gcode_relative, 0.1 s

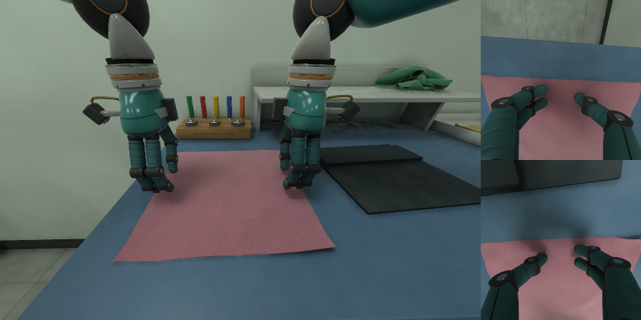R 447 -93 877, -2 3 -100, -100 -4 2, 40, tips 0 -29 146, 12 28 147, -12 28 147. L 437 135 877, -2 -3 -100, 100 4 -3, 40, tips 0 29 145, 12 -28 147, -12 -28 146. Base. Head 0 31. Camera 198 0 1055, 85 0 -52, 0 -100 0

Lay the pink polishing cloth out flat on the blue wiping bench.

T1 G91 G1 X0.4 Y-0.2 Z-2.7 A0.0 B0.0 C0.0 S40.4
T2 G91 G1 X-0.8 Y-0.7 Z-3.2 A0.0 B0.0 C0.0 S40.4
